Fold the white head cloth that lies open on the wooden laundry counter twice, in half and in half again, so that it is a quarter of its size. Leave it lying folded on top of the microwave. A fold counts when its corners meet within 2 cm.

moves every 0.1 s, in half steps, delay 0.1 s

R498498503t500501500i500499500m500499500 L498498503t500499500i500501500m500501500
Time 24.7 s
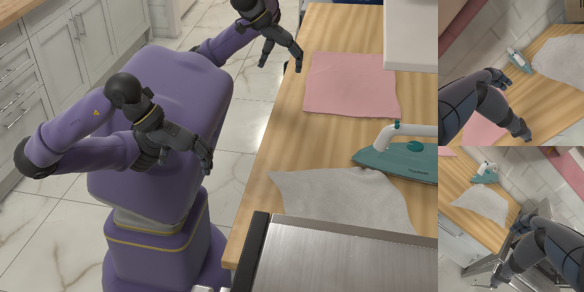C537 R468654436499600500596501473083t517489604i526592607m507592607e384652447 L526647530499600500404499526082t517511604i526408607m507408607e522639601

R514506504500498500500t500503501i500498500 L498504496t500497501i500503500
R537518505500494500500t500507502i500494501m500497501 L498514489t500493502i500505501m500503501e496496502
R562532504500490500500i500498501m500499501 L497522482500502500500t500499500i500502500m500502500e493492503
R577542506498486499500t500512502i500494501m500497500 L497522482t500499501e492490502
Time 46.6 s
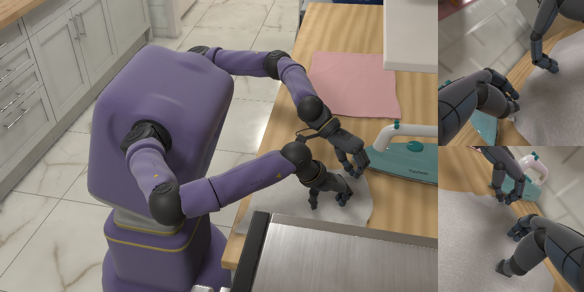C537 R550705454498600500597502523053t517506606i526574607m507574607e457671427 L572702479528592474431538562002t517469606i526451607m507451607e530673581

hold
Lt500501500
hold
Lt500502500
R499498502
R499500502
R498502503 L499502502t499503501
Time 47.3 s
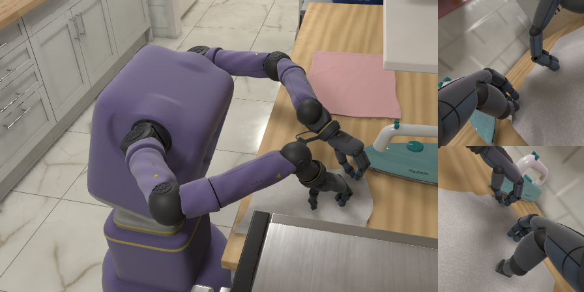C537 R550705454498600500597502523053t517506606i526574607m507574607e457671427 L572703480529592474431539561001t517468605i526451607m507451607e530674580

R498502503
R499502502
L500502504
R499504502 L502502508t499503501
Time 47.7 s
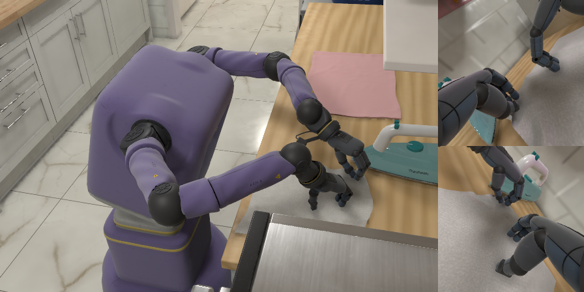C537 R550705455499600500597501523053t517506606i526574606m507574606e457672426 L572703480529592474431539561001t517468605i526451607m507451607e530674580

L505502515
R497502501 L508502517t498504501
L510502518t498505501
L509502520
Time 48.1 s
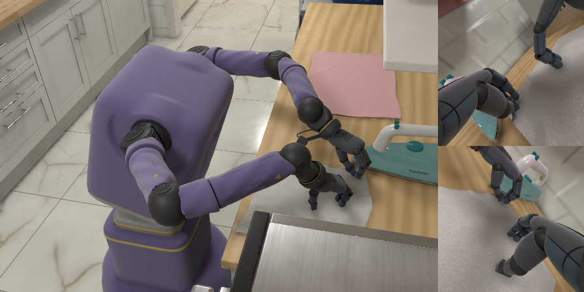C537 R550705455499600500597501523053t517506606i526574606m507574606e457672426 L573703482529592474431539561001t518467605i526451607m507451607e532674583

L509502520
L509502520t497506502
L509502520
L509502520t496507502
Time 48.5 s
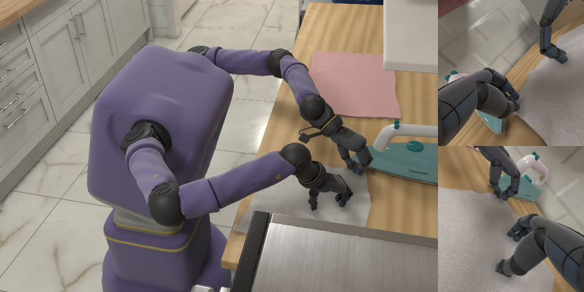C537 R550705455499600500597501523053t517506606i526575606m507575606e457672426 L575703485529592474431539561000t518467605i526451607m507451607e533674586

L510502518
Rt500499500 L506504513t496508501
L504504509
Lt495508501
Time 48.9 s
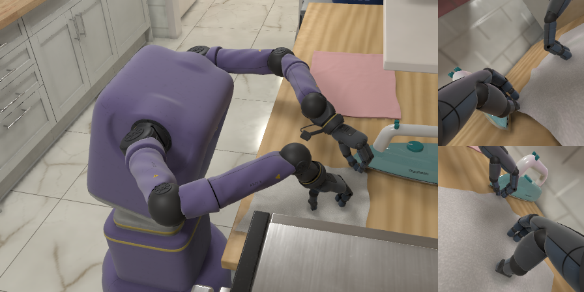C537 R550705455499600500597501523053t517506606i526575606m507575606e457672426 L576703487529592474431539561001t518467605i526451607m507451607e534674588

hold
Lt495509501
R499508502 Lt494509501
R499512502
R497516501
R497518501
R493520496t501501500
